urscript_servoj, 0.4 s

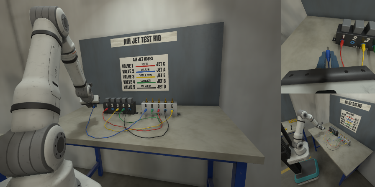R joints -39 25 120 4 -16 -3, 548 385 102, 62 47 -63, 60 -80 -1, 13. Torso joints 430. Base. Camera -58 -398 370, 82 53 -21, 53 -85 -6
servoj([-0.6757, 0.4443, 2.0892, 0.0730, -0.2806, -0.0450])
rq_move(225)
set_torso([0.430])
set_base([0.000, 0.000, 0.0000])

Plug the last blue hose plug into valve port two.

servoj([-0.6099, 0.5651, 1.9632, 0.7955, -0.3074, -0.5789])
rq_move(254)
